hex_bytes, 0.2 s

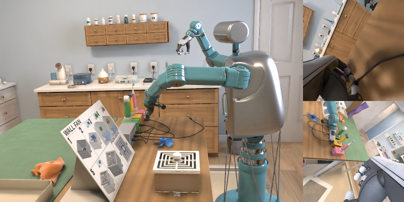R 207 208 2072, -8 99 15, -87 0 -50, 16, tips 17 25 107, 17 69 108, 6 44 74. L -60 550 1690, -35 94 3, -10 0 -100, 1, tips 17 -34 107, 19 -56 108, 7 -45 62. Base. Camera 580, -1 25 97, 100 5 0

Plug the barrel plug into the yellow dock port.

800800800800800800D4C8008008008008008008008008007E17EB8137C383876AFF7800800800800800800800800800800800800
